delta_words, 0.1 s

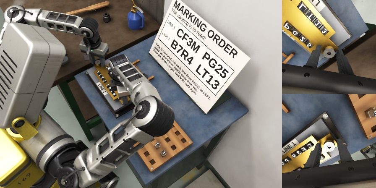R -85 858 527, 0 100 0, 22 0 -98, 38. L -210 861 712, 0 100 1, -93 0 36, 38. Base. Camera 912, -2 85 53, 100 2 0

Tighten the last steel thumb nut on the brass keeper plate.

R right 0 ccw 28 L right 0 ccw 28 B500500500
